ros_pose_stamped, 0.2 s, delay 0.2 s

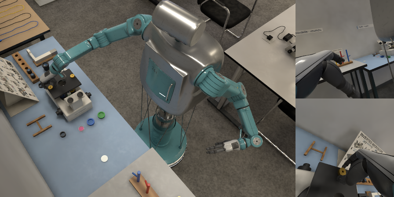R 551 -474 179, 1 -1 -100, 90 -44 1, 16, tips 14 25 125, 16 67 126, 6 45 69. L 45 399 150, 46 -58 -67, -83 -1 -55, 96, tips 15 12 123, 21 -106 124, 4 -106 125. Base. Camera 735 543 1471, -39 -39 -84, -77 64 6
right_pose: {position: {x: 0.5513, y: -0.4743, z: 0.1791}, orientation: {x: 0.849, y: 0.528, z: 0.002, w: 0.006}}
right_gripper: {position: 0.0158}
right_thumb: {thumb_x: 0.0143, thumb_y: 0.0251, thumb_z: 0.1249}
right_index: {index_x: 0.0160, index_y: 0.0671, index_z: 0.1260}
right_middle: {middle_x: 0.0064, middle_y: 0.0447, middle_z: 0.0691}
left_pose: {position: {x: 0.0452, y: 0.3994, z: 0.1501}, orientation: {x: 0.586, y: -0.703, z: 0.403, w: 0.011}}
left_gripper: {position: 0.0960}
left_thumb: {thumb_x: 0.0152, thumb_y: 0.0120, thumb_z: 0.1231}
left_index: {index_x: 0.0212, index_y: -0.1057, index_z: 0.1242}
left_middle: {middle_x: 0.0041, middle_y: -0.1062, middle_z: 0.1253}
base: {forward: 0.0000, left: 0.0000, turn_left: 0.000}

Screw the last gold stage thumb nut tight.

right_pose: {position: {x: 0.5513, y: -0.4743, z: 0.1792}, orientation: {x: 0.849, y: 0.528, z: 0.002, w: 0.006}}
right_gripper: {position: 0.0042}
right_thumb: {thumb_x: 0.0001, thumb_y: 0.0336, thumb_z: 0.1250}
right_index: {index_x: 0.0307, index_y: 0.0584, index_z: 0.1262}
right_middle: {middle_x: 0.0064, middle_y: 0.0447, middle_z: 0.0683}
